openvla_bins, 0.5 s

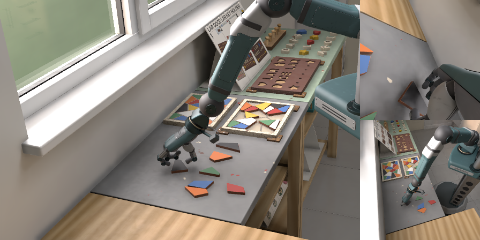R -5 142 1654, 5 80 60, -99 12 -8, 30, tips 16 16 107, 16 78 107, 6 44 75. Base. Camera 866, -8 -89 -44

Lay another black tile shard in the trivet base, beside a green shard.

128 135 132 130 126 127 79 128 128 128 128 128 128 128 128 128 128 128 128
